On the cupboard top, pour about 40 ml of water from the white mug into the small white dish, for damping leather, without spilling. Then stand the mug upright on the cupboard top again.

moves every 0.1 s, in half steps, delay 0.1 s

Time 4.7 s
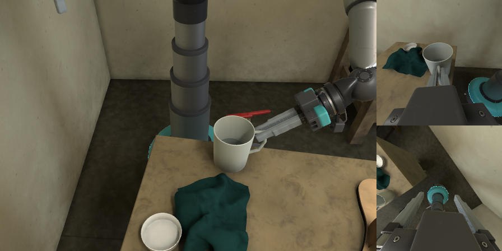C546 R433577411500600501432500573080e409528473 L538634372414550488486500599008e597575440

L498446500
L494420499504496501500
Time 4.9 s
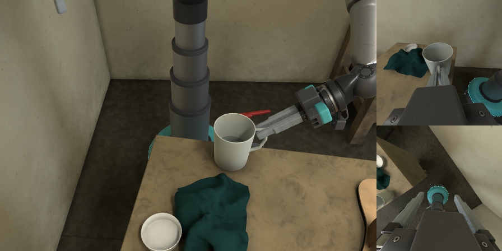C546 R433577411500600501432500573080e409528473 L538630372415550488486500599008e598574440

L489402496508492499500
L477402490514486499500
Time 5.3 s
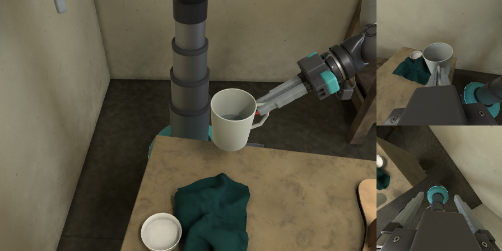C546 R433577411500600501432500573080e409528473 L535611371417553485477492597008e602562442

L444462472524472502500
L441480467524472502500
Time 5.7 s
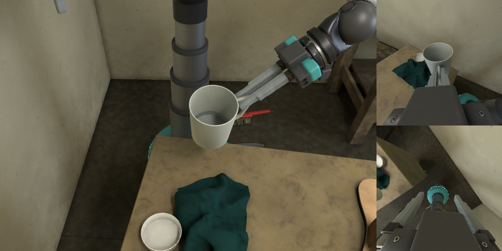C546 R433577411500600501432500573080e409528473 L522604364421557477458476587008e603551436

L437492464521470506500
L436494462521470506500
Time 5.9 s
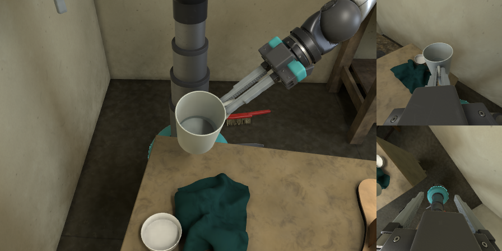C546 R433577411500600501432500573080e409528473 L516603361423557473448468580008e602546428

L438494462519472507500
L448496470517478507500
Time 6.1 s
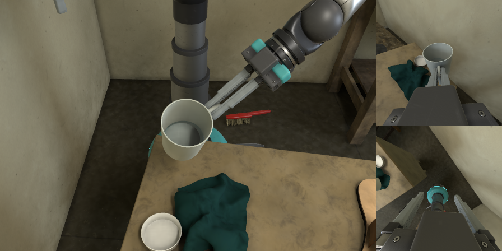C546 R433577411500600501432500573080e409528473 L509603357425558469441461571008e599540420

L463496479513484506500
L471496481509486506500
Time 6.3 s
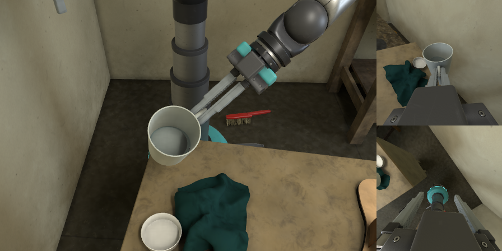C546 R433577411500600501432500573080e409528473 L503603354426559467437456563008e595535412

L471496483509486506500
L467506482511486508500
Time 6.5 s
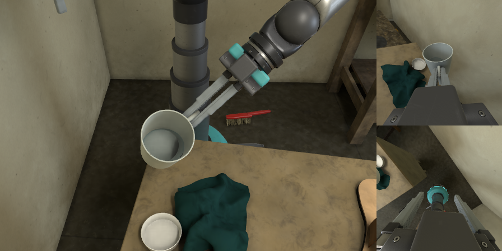C546 R433577411500600501432500573080e409528473 L501603352427559465434453558008e591531407

L463518481511484508500
L465524481513484508500e456496451
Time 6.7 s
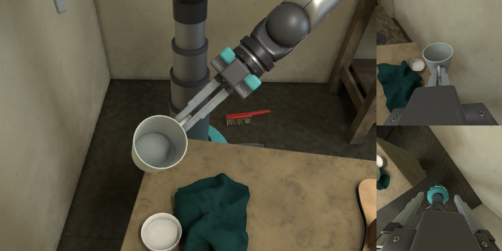C546 R433577411500600501432500573080e409528473 L497604350427558464432448552008e587528402

L461540479516482511500
L460560476518478515500
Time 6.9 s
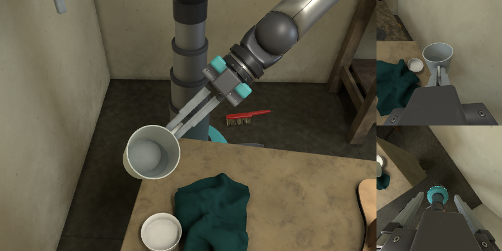C546 R433577411500600501432500573080e409528473 L493607347428558462431443545008e582527396

L469570480520478516500
L482564489520482516500
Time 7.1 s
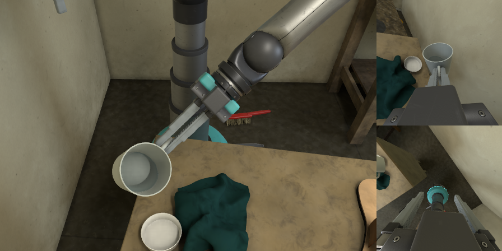C546 R433577411500600501432500573080e409528473 L489615345428557460431437534008e578533391

L491546494516488513500
L496526497510492510500
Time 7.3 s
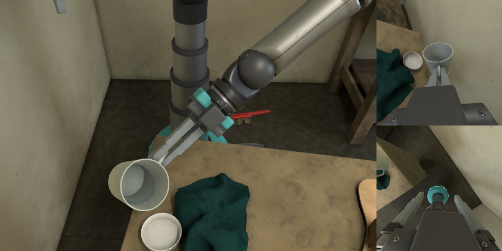C546 R433577411500600501432500573080e409528473 L488622344428556459432431525008e577541389

L498510500505494507500
L498502502503498505500
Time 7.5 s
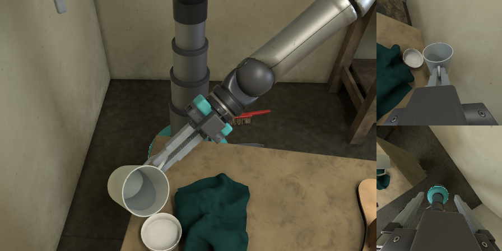C546 R433577411500600501432500573080e409529473 L487624343427555459434428521008e577545389

L500500502502500502500
hold
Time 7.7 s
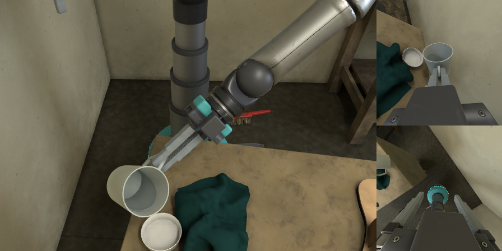C546 R433577411500600501432500573080e409529473 L487624344427555459435427520008e577546389

hold
hold
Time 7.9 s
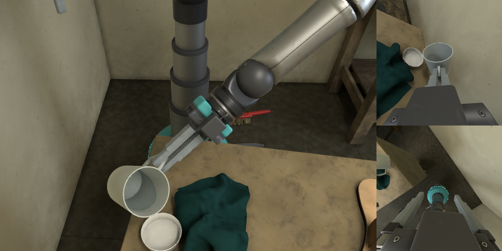C546 R433577411500600501432500573080e409529473 L487624344427555459435427520008e577546389

hold
hold
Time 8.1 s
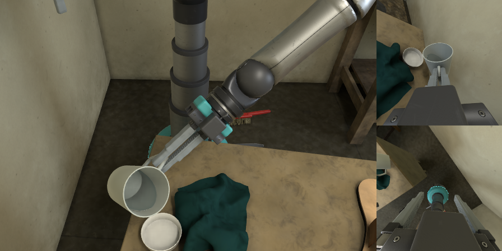C546 R433577411500600501432500573080e409529473 L487624344427555459435427520008e577546389

hold
hold
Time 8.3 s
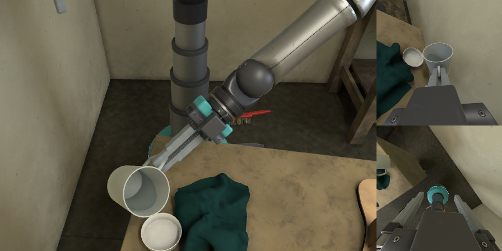C546 R433577411500600501432500573080e409529473 L487624344427555459435427520008e577546389

hold
hold
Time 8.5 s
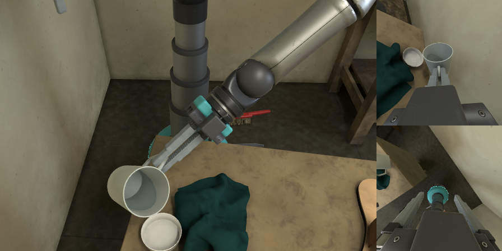C546 R433577411500600501432500573080e409529473 L487624344427555460435427520008e577546389

L498498500
hold
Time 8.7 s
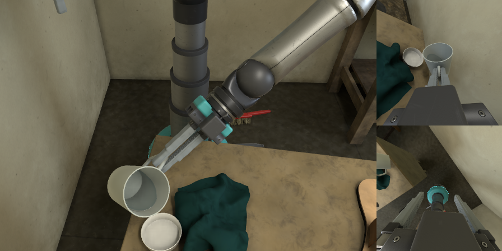C546 R433577411500600501432500573080e409529473 L488624344427555460435427520008e577546389

L498502500501500504500
L500508498505500507500
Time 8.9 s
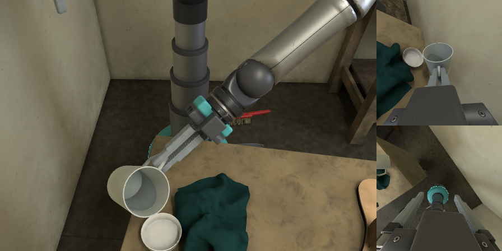C546 R433577411500600501432500573080e409529473 L487624343427554460435427520008e577546389

L501514494506498509500
L503520494510498510500
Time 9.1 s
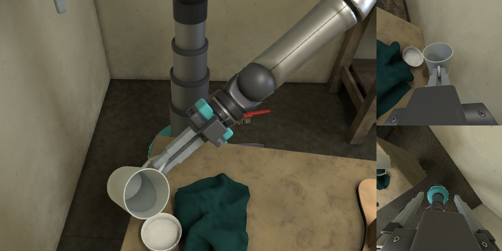C546 R433577411500600501432500573080e409529473 L487625343425553461437425518008e577547389

L503524494514500513500
L505524493514500513500
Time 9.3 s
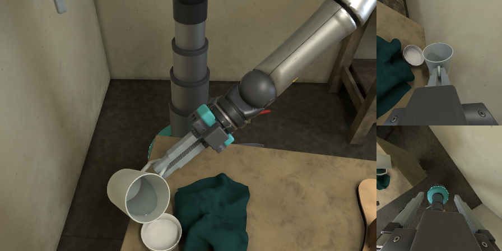C546 R433577411500600501432500573080e409529473 L488628343423552463440421514008e577549388

L505518497512498512500
L505508497508498510500
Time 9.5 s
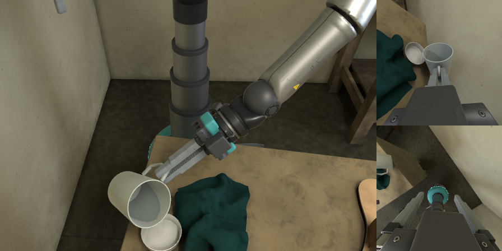C546 R433577411500600501432500573080e409529473 L488630342421550466444418510008e576552388

L502504498505500505500
L500502498503500505500
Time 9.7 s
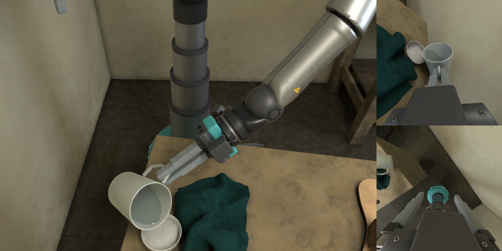C546 R433577411500600501432500573080e409529473 L489631342419549467446416508008e576553388

L500500498503500505500
hold
